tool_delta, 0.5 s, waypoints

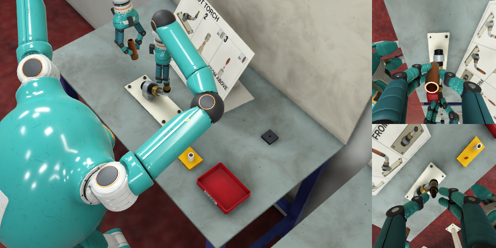R -46 1217 1074, 0 100 0, -13 0 -99, 18, tips 0 -18 145, 12 17 146, -12 16 146. L -158 1206 1189, 15 97 -21, 82 0 57, 14, tips 0 16 144, 12 -13 146, -12 -16 146. Base. Camera 2233, 2 81 58, 100 -2 0

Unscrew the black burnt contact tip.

R503496500501500578499t500499500i500500500m500501500 L500500500500500500487t500471484i500523488m500530484
